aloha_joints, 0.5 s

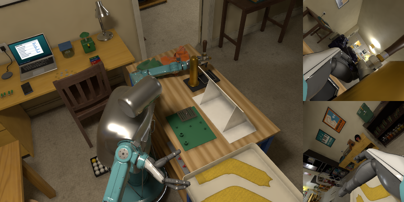R joints 67 92 23 143 -103 96 -19, 408 -357 409, 93 37 0, 35 -89 -29, 96, tips 15 -12 123, 21 106 124, 4 106 125. L joints 149 134 -124 118 -147 5 -54, 477 561 163, 89 -42 15, -42 -91 0, 6, tips 16 -32 124, 17 -61 124, 7 -45 63. Torso joints 139. Base. Camera 461 -762 1223, -20 65 -73, 98 18 -11
[2.600, 2.332, -2.169, 2.059, -2.557, 0.086, -0.937, 0.06, 0.016, -0.032, 0.124, 0.017, -0.061, 0.124, 0.007, -0.045, 0.063, 1.171, 1.610, 0.396, 2.504, -1.793, 1.667, -0.331, 1.00, 0.015, -0.012, 0.123, 0.021, 0.106, 0.124, 0.004, 0.106, 0.125, 0.139, 0.000, 0.000, 0.000]

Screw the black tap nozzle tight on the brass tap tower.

[2.298, 2.170, -2.079, 1.928, -2.374, -0.206, -0.944, 0.12, 0.016, -0.029, 0.124, 0.017, -0.065, 0.124, 0.007, -0.045, 0.062, 1.173, 1.603, 0.391, 2.508, -1.798, 1.672, -0.331, 1.00, 0.015, -0.012, 0.123, 0.021, 0.106, 0.124, 0.004, 0.106, 0.125, 0.141, 0.000, 0.000, 0.000]
